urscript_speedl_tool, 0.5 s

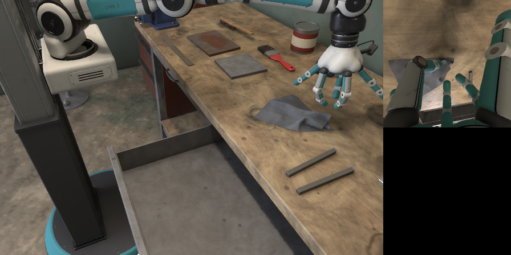R 372 459 670, 6 99 -13, -56 -7 -83, 40, tips 0 -30 147, 113 -37 129, 16 22 147, -16 22 147, -112 -37 130. Camera 702, -2 63 77, 100 3 0

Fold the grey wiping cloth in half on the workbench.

speedl(in_tool([-0.001, -0.002, 0.011, 0.00, 0.00, 0.00]), a=5)
rq_move(194)
set_thumb([0.000, 0.007, 0.002])
set_index([0.000, 0.000, 0.000])
set_middle([0.000, 0.000, 0.000])
set_ring([0.000, 0.001, 0.002])
set_little([0.000, 0.000, 0.000])
